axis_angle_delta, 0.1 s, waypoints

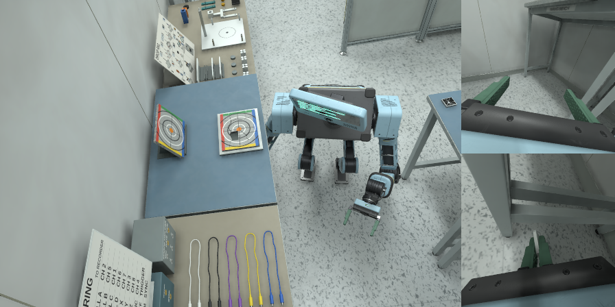R 637 -361 169, 71 -10 -70, 28 -87 41, 5. L 673 135 598, 92 -34 -20, -36 -93 -7, 110. Base. Camera 1379 -83 2158, -55 -23 -80, -18 97 -15

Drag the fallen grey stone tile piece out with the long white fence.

right position: -0.3 0.8 0.1; rotation: -0.09 0.03 -1.00 0.8; gripper: 0.0
left position: 0.0 0.0 0.1; rotation: 0.38 0.07 0.92 0.1
base: 0.0 0.0 0.0
